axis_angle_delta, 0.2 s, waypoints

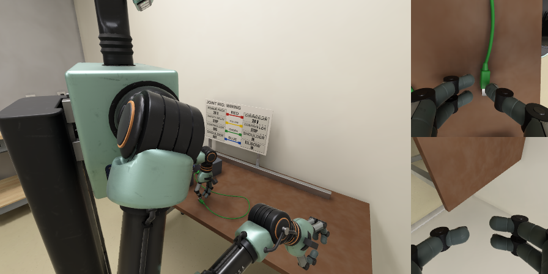R 473 -309 236, 78 -14 -61, 62 26 74, 22, tips 0 -20 130, 12 19 131, -12 20 131. L 405 246 39, -11 -3 -99, -97 -20 12, 13, tips 0 16 145, 12 -14 147, -12 -15 146. Base. Camera 0 -498 717, 45 81 -38, 88 -48 2

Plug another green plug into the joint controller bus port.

right position: -0.1 0.0 0.0; rotation: 0.80 -0.60 0.02 0.1; thumb: 0.0 0.0 -0.1; index: 0.0 0.0 -0.1; middle: 0.0 0.0 0.0
left position: 0.3 -0.3 -0.4; rotation: -0.25 0.96 0.11 7.1; gripper: 1.0; thumb: 0.0 -0.2 0.0; index: 0.0 0.1 0.0; middle: 0.0 0.2 -0.1
base: 0.0 0.0 0.0
